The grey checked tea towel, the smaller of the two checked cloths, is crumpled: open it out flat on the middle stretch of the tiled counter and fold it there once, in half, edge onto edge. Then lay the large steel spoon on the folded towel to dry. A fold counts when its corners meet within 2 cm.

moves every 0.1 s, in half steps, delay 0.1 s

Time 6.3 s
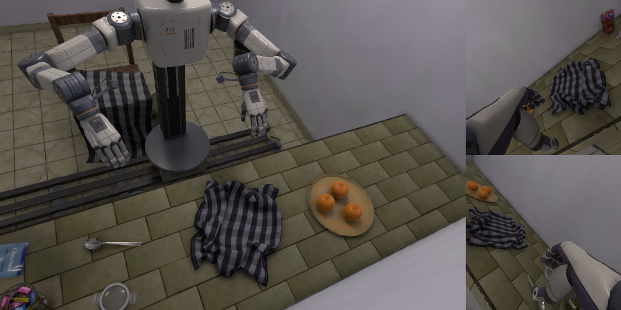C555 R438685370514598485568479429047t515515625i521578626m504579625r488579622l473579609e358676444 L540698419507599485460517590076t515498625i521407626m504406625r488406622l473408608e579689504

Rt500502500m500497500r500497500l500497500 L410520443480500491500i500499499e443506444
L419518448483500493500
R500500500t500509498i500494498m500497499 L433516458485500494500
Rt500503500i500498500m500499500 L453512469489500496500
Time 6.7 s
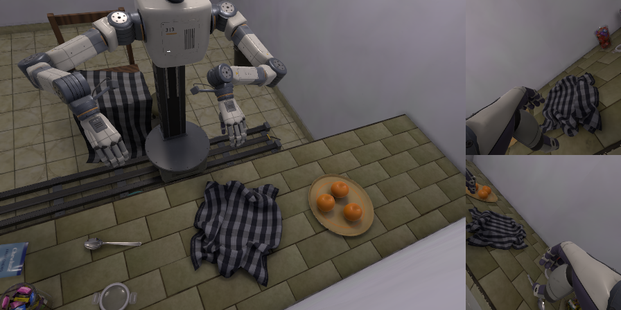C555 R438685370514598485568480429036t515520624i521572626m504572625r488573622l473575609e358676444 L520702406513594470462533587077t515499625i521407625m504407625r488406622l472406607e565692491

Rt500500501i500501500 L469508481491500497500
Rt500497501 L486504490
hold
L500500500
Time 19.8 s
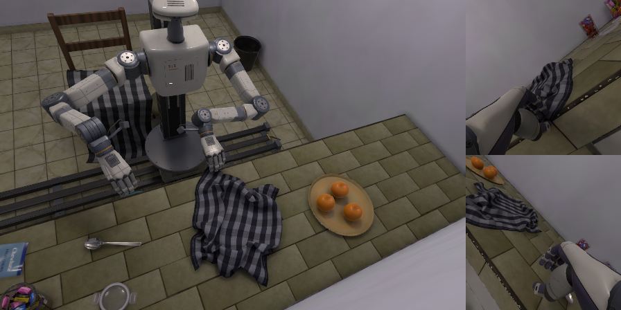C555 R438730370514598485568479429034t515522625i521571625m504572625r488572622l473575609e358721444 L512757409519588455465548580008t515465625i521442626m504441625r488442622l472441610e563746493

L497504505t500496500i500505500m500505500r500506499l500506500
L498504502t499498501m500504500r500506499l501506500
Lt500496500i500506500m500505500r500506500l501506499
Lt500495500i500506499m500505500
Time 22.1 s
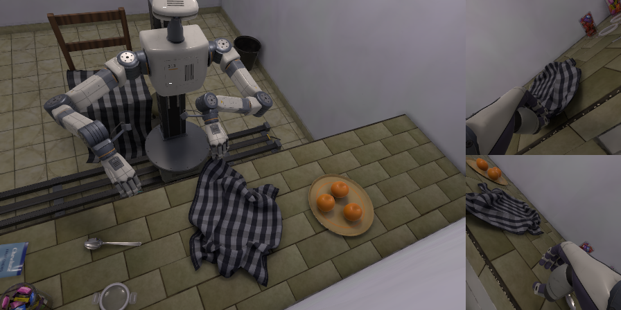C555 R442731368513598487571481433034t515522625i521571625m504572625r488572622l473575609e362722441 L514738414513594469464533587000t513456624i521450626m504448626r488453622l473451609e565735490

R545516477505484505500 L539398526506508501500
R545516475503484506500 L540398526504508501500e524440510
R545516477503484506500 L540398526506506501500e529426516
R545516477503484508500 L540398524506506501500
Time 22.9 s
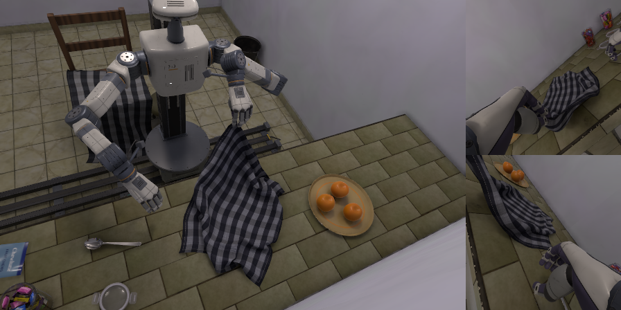C555 R461738358507600496587492451034t515522625i521571625m504572625r488572622l473575609e390720428 L531693426507597478473523593000t513455624i521450626m504448626r488453622l473451609e576699500

R534514483503488504500 L529424516504506501500e507440529
R524510486500492502500 L520444513e503456522
R515504492500494502500 L514464510502502502500e500474512
R505502495 L507482505
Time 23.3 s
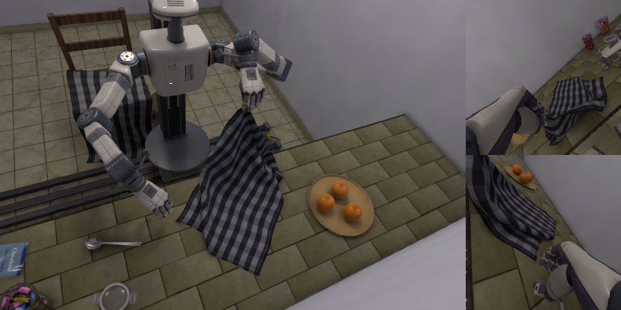C555 R467741355504600498591495458034t515522625i521571625m504572625r488572622l473575609e397719427 L536680429506598480476521595000t513455624i521450626m504448626r488453622l473451609e577691504

hold
hold
hold
hold
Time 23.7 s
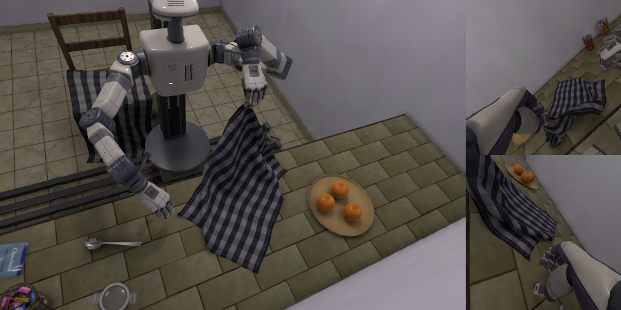C555 R468741354504600498591496459034t515522625i521571625m504572625r488572622l473575609e399719426 L537678430505598480476520595000t513455624i521450626m504448626r488453622l473451609e577689504

hold
hold
R500500500
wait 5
R502500502
R512506502500504502500
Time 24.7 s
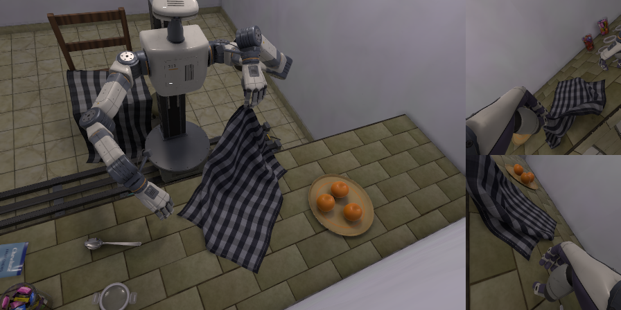C555 R468741355504600498591496459034t515522625i521571625m504572625r488572622l473574609e399719426 L537678430505598480476520595000t513455624i521450626m504448626r488453622l473451609e577689504

R527514506503508504500
R550524512503514506500
R567532516503518508500
R569538516503518508500
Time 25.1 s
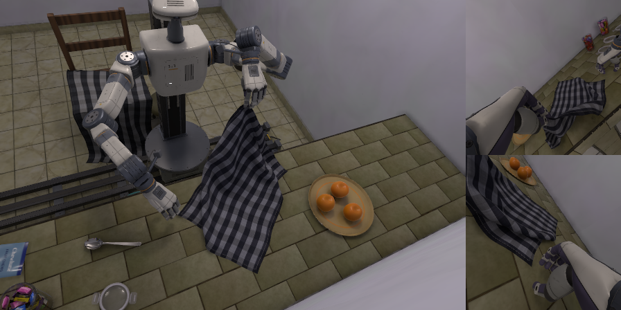C555 R477745357500600500587500451034t515522625i521571625m504572625r488572622l473574609e404720426 L537678430505598480476520595000t513455624i521450626m504448626r488453622l473451609e577689504

R559542513503516506500
R536542509503510504500
R517538503
R504526501
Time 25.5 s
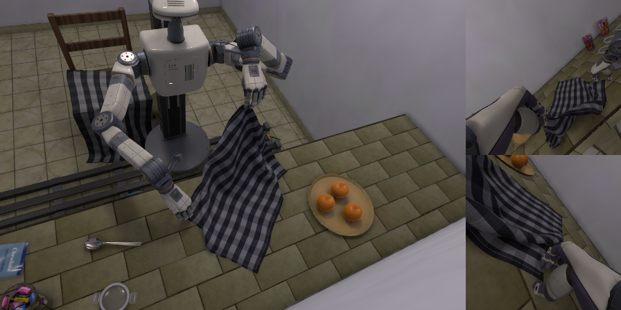C555 R485753359497600502583504444034t515522625i521571625m504572625r488572622l473574609e409722426 L537678430505598480476520595000t513455624i521450626m504448626r488453622l473451609e577689504

R500518500
hold
hold
R500500500
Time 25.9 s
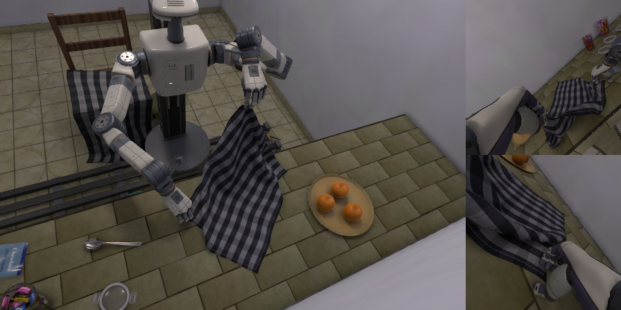C555 R485756359497600502583504444034t515522625i521571625m504572625r488572622l473574609e409724426 L537678430505598480476520595000t513455624i521450626m504448626r488453622l473451609e577689504

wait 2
R500502500
R500504500
R500504500
R496506503500502500500
R485506510500508500500m500501500
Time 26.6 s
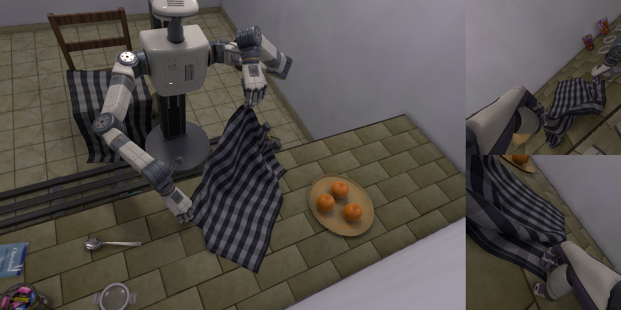C555 R485756359497600502583503444034t515522625i521571625m504571625r488572622l473574609e409724426 L537678430505598480476521595000t513455624i521450626m504448626r488453622l473451609e577689504

R471506521500516500500
R456506529500522500500
R447506535502526502500
R441506537502530502500
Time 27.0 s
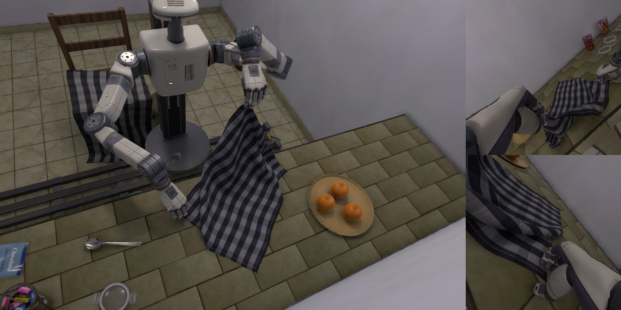C555 R478756364498600501574503433035t515522625i521572625m504572625r488572622l473574609e397726427 L537678430505598480476521595000t513455624i521450626m504448626r488453622l473451609e577689504

R440506542502532502500
R438506542502532502500
R438506542502532502500
R441506539502530502500
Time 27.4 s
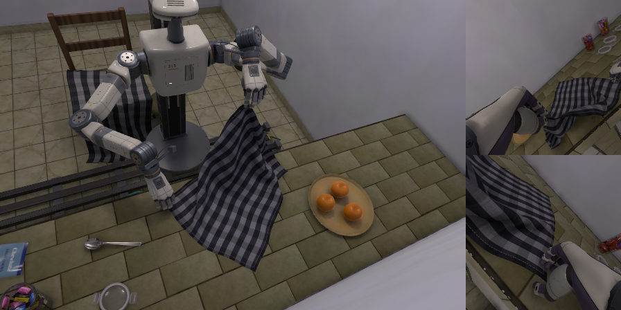C555 R465756373498600502557503418035t515522625i521572625m504572625r488572622l473574609e382728431 L537678430505598480476521595000t513455624i521450626m504448626r488453622l473451609e577689504

R445506535502528502500
R452506530502526502500
R462506526500520500500
R474510518489512496500m500499501
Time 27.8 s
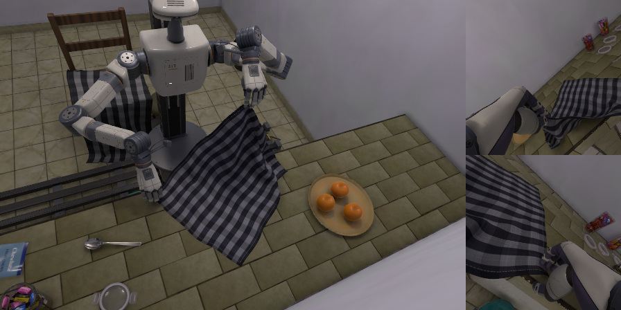C555 R456756379499600502542502409035t515522625i521572625m504572625r488572622l473574609e373728435 L537678430505598480476521595000t513455624i521450626m504448626r488453622l473451609e577689504

R488512512480506491500
R494512511474502488500
R495512509472500488500
R495512509472500486500
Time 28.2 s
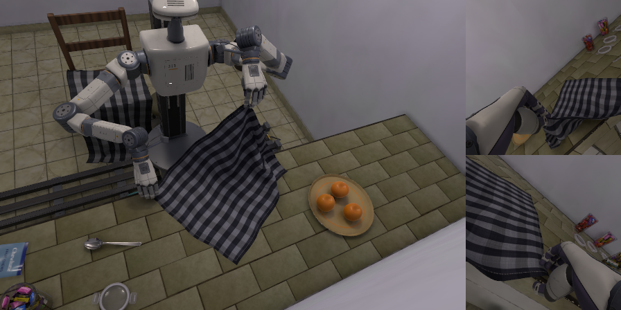C555 R454757381506598484539483410035t515522625i521572625m504572626r488572622l473574609e365730441 L537678430505598480476521595000t513455624i521450626m504448626r488453622l473451609e577689504

R497512507472500486500
R497512507470500487500
R497512507470500487500m499499500
R497510507472500486500m499499499
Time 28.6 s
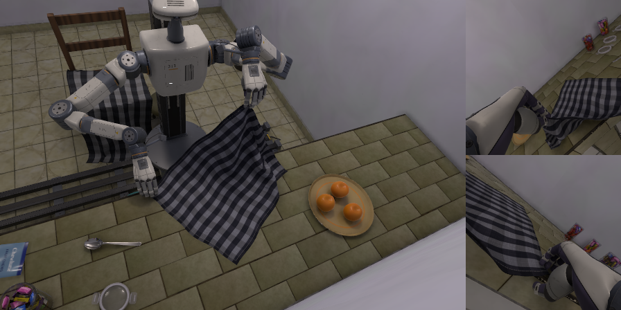C555 R454759381516592463536460416035t515522625i521572625m504572626r488572622l473574609e359733446 L537678430505598480476520595000t513455624i521450626m504448626r488453622l473451609e577689504

R499510504472500488500
R498506502483498493500m500499499
hold
R500500500
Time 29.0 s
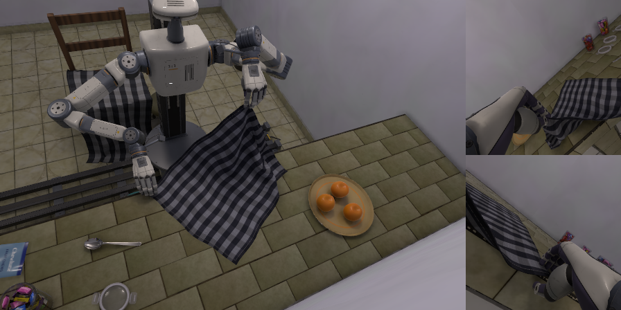C555 R454760381521585452534447422034t515522625i521572625m503572625r488572622l473574609e356736449 L537678430505598480476520595000t513455624i521450626m504448626r488453622l473451609e577689504

Rm501500500
hold
hold
hold
hold
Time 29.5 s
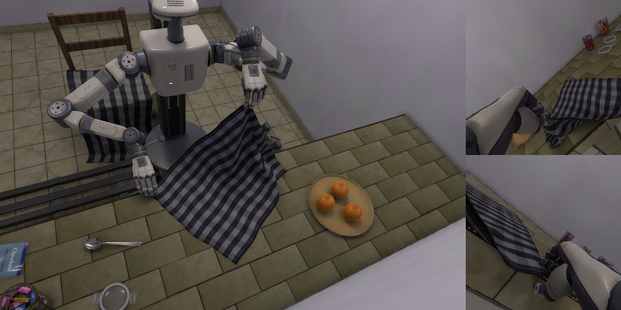C555 R454760381521585452534448422034t515522625i521572625m504572625r488572622l473574609e356736449 L537678430505598480476520595000t513455624i521450626m504448626r488453622l473451609e577689504

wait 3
R500502500
R500504500
R500506500t500502500i500498500m500498500r500498500l500498500
Rt500504499m500499500r500494500l500494500
R500504502500500500500t500502500i500499500r500497500l500498500
Rt500504499i500498499r500496500l500496500
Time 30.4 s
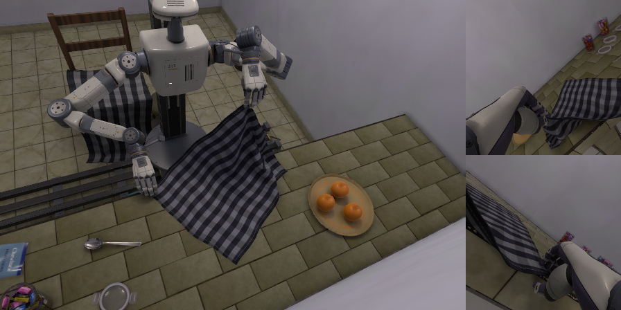C555 R454760381521585451534447422032t515524624i521571625m504572625r488569622l473571609e356736450 L537678430505598480476521595000t513455624i521450626m504448626r488453622l473451609e577689504

R498502502t501512497i500493498m500497499
Rt500503500i500495500m500496500
R498500502t500501501i500497501r500497500l500497500
R499500504t499498502i500497501m500496501l500497500
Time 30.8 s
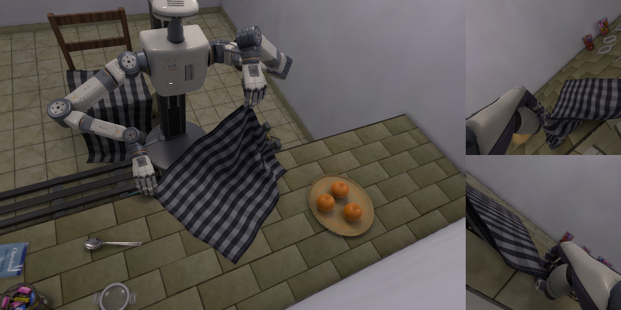C555 R454760382521585451534447422023t516531623i521568625m504570625r488566622l473568609e355736450 L537678430505598480476521595000t513455624i521450626m504448626r488453622l473451609e577689504

Rt500502501i500495500m500496500r500496500l500496500
R498502502t500503500i500493500m500495500r500497500l500497500
R498502502t500505500i500493500m500494500r500496500l500496500
R498502502i500493499m500494500r500497500
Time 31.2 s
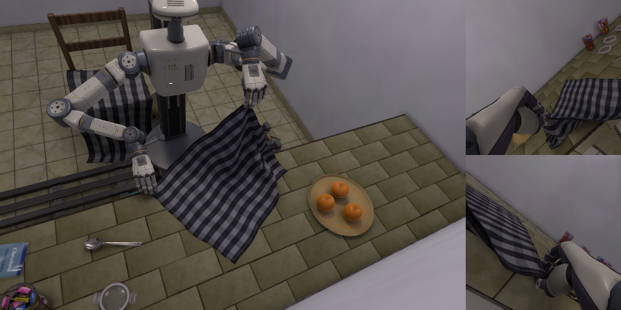C555 R454759382521585451534447423019t515531625i521565626m504566626r488562622l473564609e355735450 L537678430505598480476521595000t513455624i521450626m504448626r488453622l473451609e577689504

R498504502t500504500i500492499m500494500r500496500l500496500
R498504502t500503500m500493499
Rt500505500i500493499m500493499r500495500l500495500
R498506502t500505500i500492499m500493499r500494500l500495500
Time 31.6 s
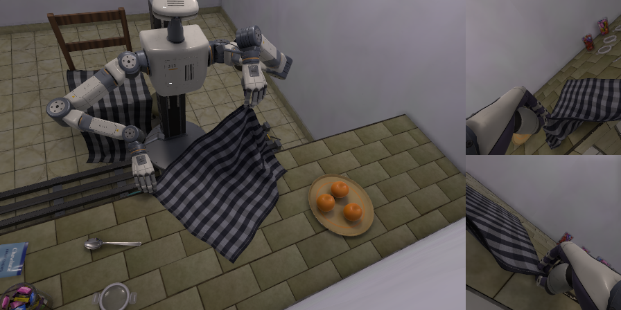C555 R453758383521584451534447423009t515536625i521559626m504561626r488558622l473560609e355735450 L537678430505598480476521595000t513455624i521450626m504448626r488453622l473451609e577689504

R499506504t500505500i500492499m500498499r500494500l500495500
Rt500505500i500492499r500494500l500495500
R500506500t500506500i499497499r500494500l500495500
Rt500506499l500495500
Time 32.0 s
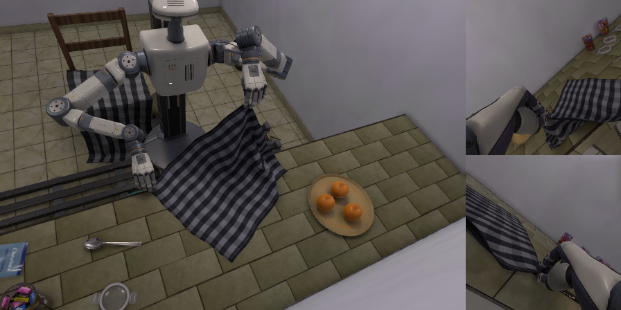C555 R453758383521584451534446423002t515540625i522557627m504559625r487551622l472554609e354735450 L537678430505598480476521595000t513455624i521450626m504448626r488453622l473451609e577689504

Rt500508498i499492498m500499500r500499499l500499500
Rt501509496i499490497m500498499
Rr501498499
Rm500498500r501498499l500499500
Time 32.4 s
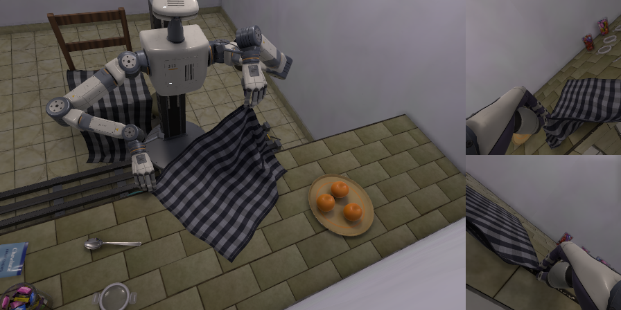C555 R453758383521585451534447423000t515541625i521556627m504557625r487550622l472551609e354735450 L537678430505598480476521595000t513455624i521450626m504448626r488453622l473451609e577689504

Rt501509497i500490497m500499500l500499500
hold
hold
hold
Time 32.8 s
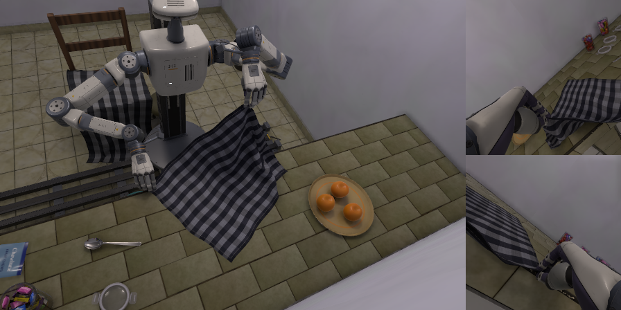C555 R453758383521585451534447423000t516542625i522555627m504556625r488549621l472550609e354735450 L537677430505598480476521595000t513455624i521450626m504448626r488453622l473451609e577689504

R500498502504500501500
R499488504509500505500
R499466504513500506500t500510497 L502500500
R497442507515500508500t500511497 L505496503
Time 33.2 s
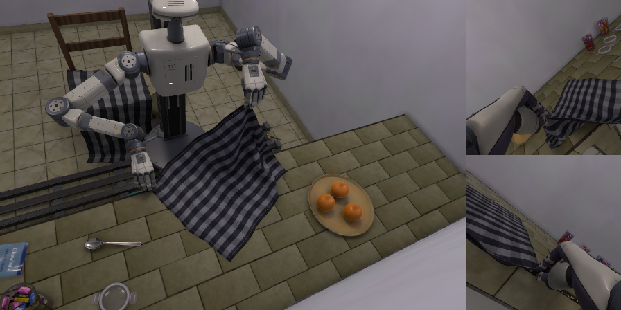C555 R453756384520587455535451420000t516541625i522554627m504557625r488549621l472550609e354734450 L537678430505598480476520595000t513455624i521450626m504448626r488453622l473451609e577689504

R494418511517500507500t500512496i499490497m500498500 L508492511
R492406511520500509500t501513495m500498499 L512490514
R491394509517500507500t501514495i498488496m500497499 L517488518
R491388509515500508500t501516494e524454474 L521486519e514488524
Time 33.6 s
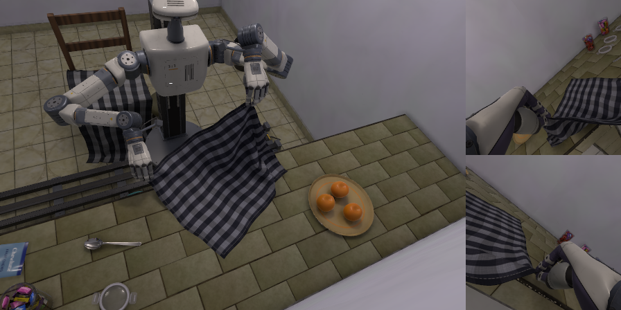C555 R451737386514593467537464414000t516541625i522554627m504557625r488549621l472550609e358726445 L540676433505598480476521595000t513455624i521450626m504448626r488453622l473451609e578689506

R491386509515500506500t501517494i498488496m500497499 L523484521e517482534
R489386510513500506500t501519493i499487495r500499499 L524484523e517484534
R489386510513500506500 L522484525e514492524
R489388510513500506500t502521492i498486495m500496499 L522484523
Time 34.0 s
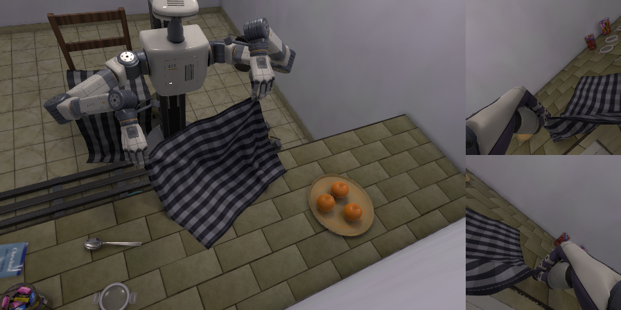C555 R449713389510597477539474411000t516542625i522554627m504557625r488548621l472550609e365715439 L544672437505598480476521595000t513455624i521450626m504448626r488453622l473451609e581686512

R489390510511500504500t502521491i498485494m500496498 L524480523
R487386510509500503500t502522491i498484494m500495498 L524472523498498500500
R484388515t502524490i498483493 L524464525498494498500e504476526
R482390517 L524458527498492498500e501464534
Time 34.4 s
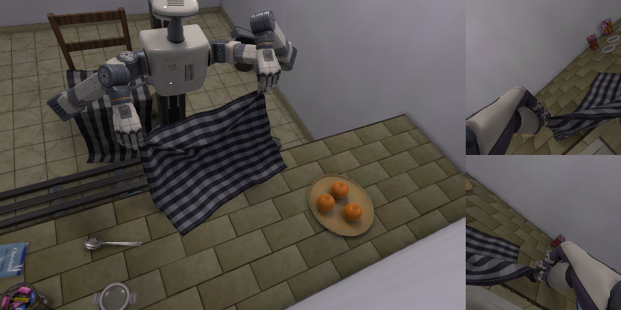C555 R446690391508598483539481410000t515542625i521555627m504557625r488548621l472550609e374704435 L549667442506598479475521594000t513455624i521450626m504448626r488453622l473451609e583684516

R479390519496500499500t503525489i498482493m501494498e523436503 L526450526496490499500e499462531
R479388519494500499500t504526488i500481492m501494497e508426515 L526446526496488499500e494460529
R477390522492500499500t504527488i501480492e500420524 L526444526496488499500e493458533
R477392522493500497500t505528487m500493497r500499500e502424526 L525444529495488497500e492462530
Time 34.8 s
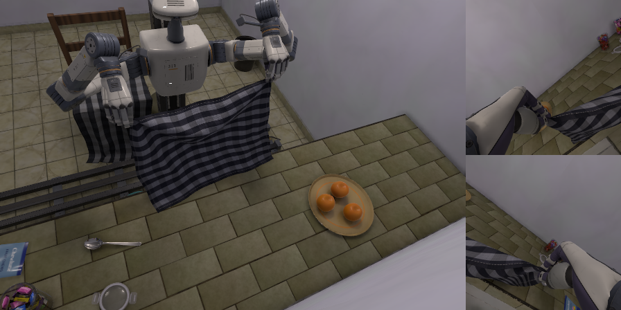C555 R442667395508597479539478411000t514543625i518555627m504557625r488548620l472550609e376689437 L555656447508597477468524592000t513455624i521450626m504448626r488453622l473451609e582675523

R481404519493500497500t505529486i501479491e508434525 L522448525495490497500e491470520
R484418515493500497500t503530485i494481492e506442525 L519458519496492499500e491474520
R489442508t503531484m501491496r500498499e503458522 L514470512498494500500e493478519
R493462505t505531484i496479491 L509480509498496498500e497482517
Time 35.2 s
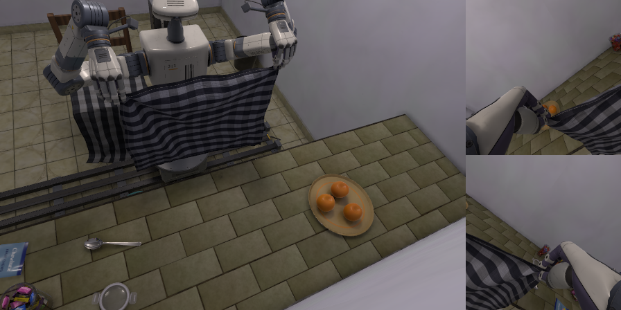C555 R438649399511596476539474412000t512544624i519554627m504557625r488547621l472550609e378677442 L559647452511596475463527589000t513455624i521450626m504448626r488453622l473451609e580669527

R496482503t507532483i500477490r500498499 Le498490510
Rt507534483m500491496 L502498500500498500500
Rt506534482
Rt506535481i496477489
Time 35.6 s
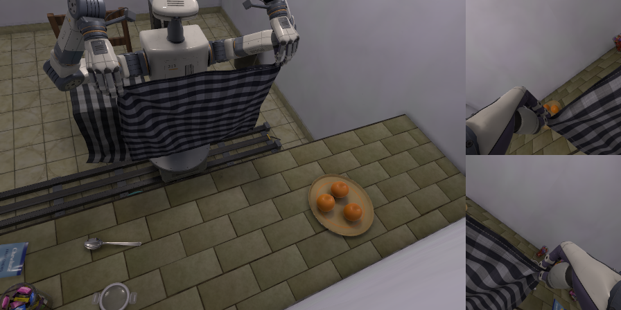C555 R438647399510596476539474412000t514544624i523553627m504557625r488545620l472550609e378675443 L560646452511596475462528588000t513455624i521450626m504448626r488453622l473451609e580668529

hold
hold
hold
hold
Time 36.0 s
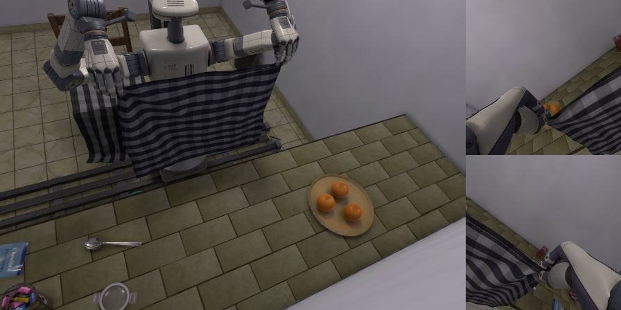C555 R438647399510596476539473412000t513544624i522554627m504557625r488545620l472550609e378675443 L560646452511596475462528588000t513455624i521450626m504448626r488453622l473451609e580668529

hold
hold
hold
hold
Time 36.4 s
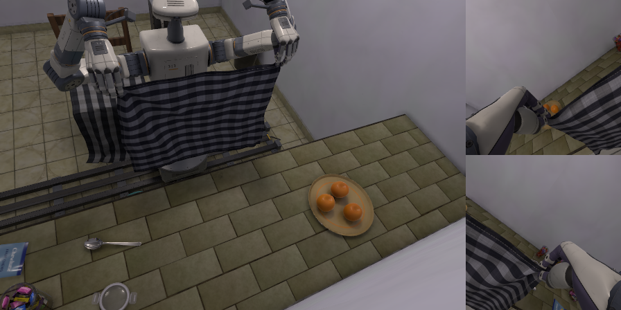C555 R438647399510596476539473412000t513544624i522554627m504557625r488545620l472550609e378675443 L560646452511596475462527588000t513455624i521450626m504448626r488453622l473451609e580668529

hold
hold
hold
hold
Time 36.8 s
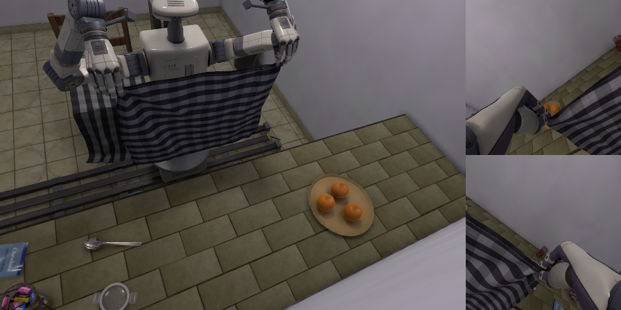C555 R438647399510596476539473412000t513544624i522554627m504557625r488545620l472550609e378675443 L560646452511596475462527588000t513455624i521450626m504448626r488453622l473451609e580668529

hold
hold
hold
hold
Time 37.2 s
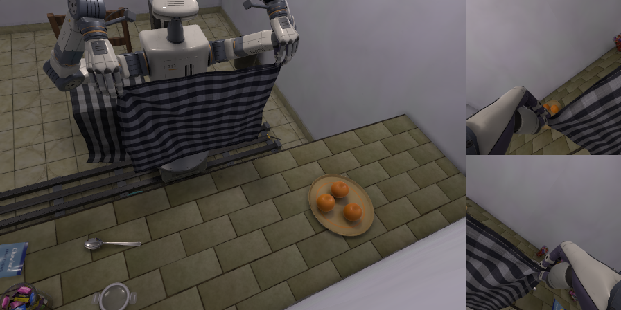C555 R438647399510596476539473412000t513544624i522554627m504557625r488545620l472550609e378675443 L560646452511596475462527588000t513455624i521450626m504448626r488453622l473451609e580668529

hold
hold
hold
hold
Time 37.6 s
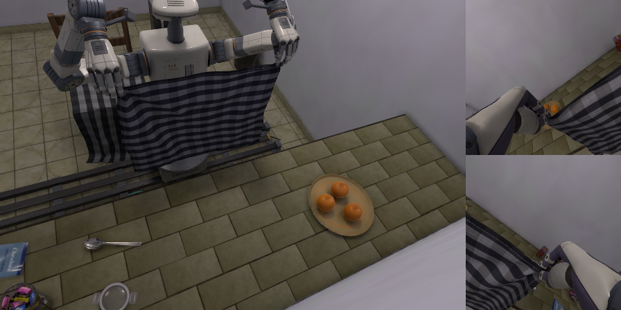C555 R438647399510596476539473412000t513544624i522554627m504557625r488545620l472550609e378675443 L560646452511596475462527588000t513455624i521450626m504448626r488453622l473451609e580668529

hold
hold
hold
hold
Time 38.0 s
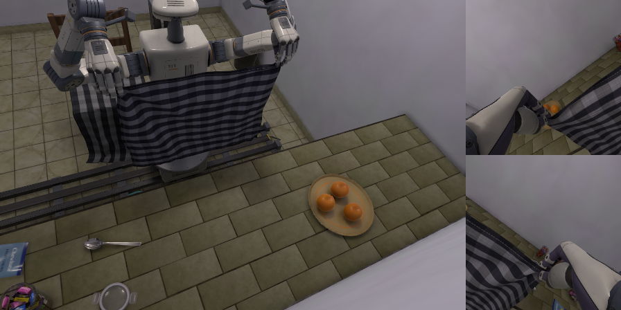C555 R438647399510596476539473412000t513544624i522554627m504557625r488545620l472550609e378675443 L560646452511596475462527588000t513455624i521450626m504448626r488453622l473451609e580668529

hold
hold
hold
hold
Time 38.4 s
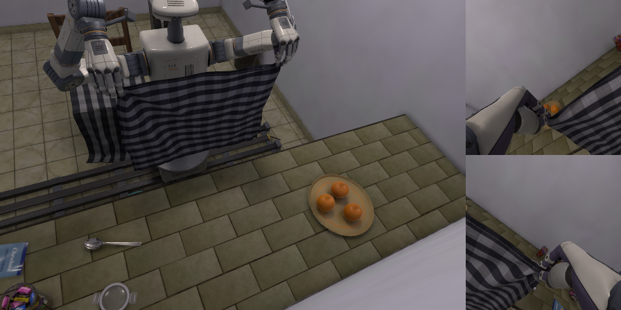C555 R438647399510596476539473412000t513544624i522554627m504557625r488545620l472550609e378675443 L560646452511596475462527588000t513455624i521450626m504448626r488453622l473451609e580668529

hold
R502512498 L502512498
R503526495 L501526496
R504548489502500500500 L504548489502500502500
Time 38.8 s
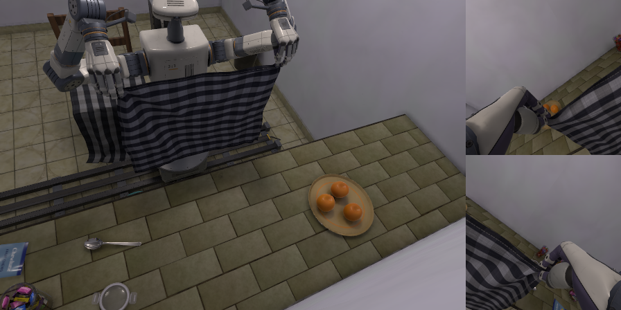C555 R438648399511596476539473412000t513544624i522554627m504557625r488545620l472550609e378676443 L560647452511596475462528588000t513455624i521450626m504448626r488453622l473451609e580669529

R507566483504500501500 L507568483504500501500
R510584476504500501500 L508588476507500503500
R512596474504500501500 L510598474507500503500
R513602470e469554495 L512604470e530552508
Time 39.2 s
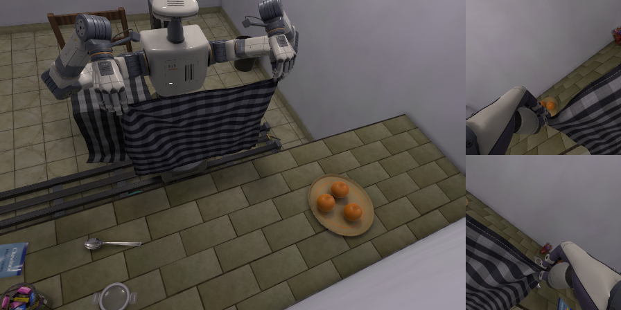C555 R440663395510597478539476411000t513544624i522554627m504557625r488545620l472550609e374684441 L561663448510597478461524589000t513455624i521450626m504448626r488453622l473451609e585676529

R515600465 L515602465e526550508
R518594461 L518596459e523552505
R523594452498500498500 L521594452498500500500e518550499
R526588443493500497500 L524590444494500499500e516550498
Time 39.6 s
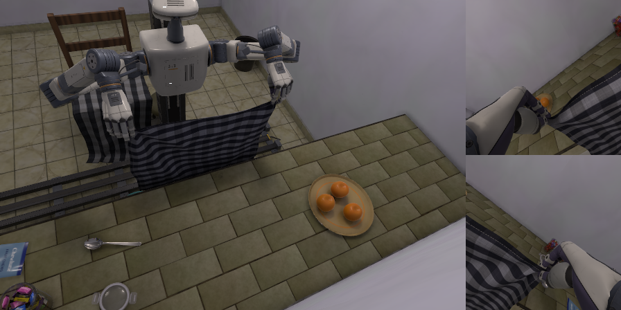C555 R444686386510597478539476411000t513544624i522554627m504557625r488545620l472550609e368697439 L565686439509597478461524589000t513455624i521450626m504448626r488453622l473451609e591689529

R525588439491500495500 L525588439491500495500e514550496
R525586439491500495500 L527586439491500495500e509546493
R527586437489500496500 L527584439489500496500e507542493
R529586437489502496500 L529586437489500496500
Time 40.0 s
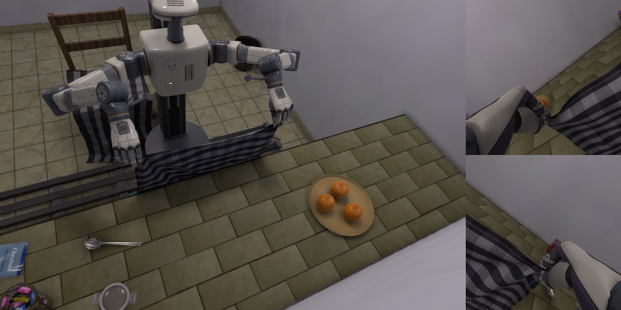C555 R449702375512596473538470413000t513544624i522554627m504557625r488545620l472550609e367704438 L570702428512596473462529588000t513455624i521450626m504448626r488453622l473451609e593697528

R529584437489502496500 L529586437489500496500
R528584435489500496500 L528586435489500496500
R528582433489500496500 L528582433489500496500
R528580431489500494500 L530578431489500496500
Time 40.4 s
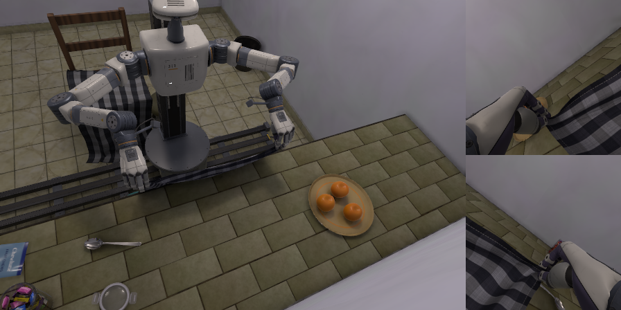C555 R455719361515593466537463415000t513544624i522553627m504557625r488545620l472550609e370712436 L576719414515593466463537585000t513455624i521450626m504448626r488453622l473451609e593706525

R531578428489500494500 L531578428489500496500e489540471
R531572424489500494500 L533574426487500494500e487536466
R533570426487500496500e544532483 L533570424487500494500e481536458
R533566424487500496500e550528482 L533566424487500496500e477538459
